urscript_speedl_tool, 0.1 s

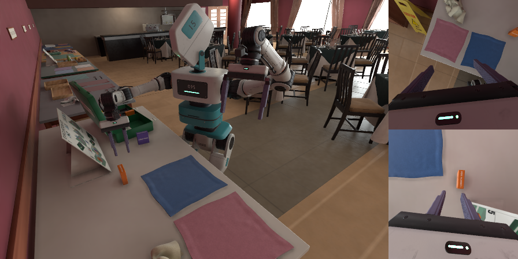R -375 572 849, 11 97 -20, -91 2 -42, 48. L 158 312 692, -14 95 -27, -88 0 48, 128. Base. Camera 1500, -2 48 88, 100 3 0

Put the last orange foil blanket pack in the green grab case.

speedl(in_tool([0.084, 0.061, 0.051, 0.06, 0.07, -0.21]), a=5) # right
rq_move(159) # right
speedl(in_tool([0.000, 0.000, 0.000, 0.00, 0.00, 0.00]), a=5) # left
rq_move(0) # left
set_base([0.000, 0.000, 0.00])
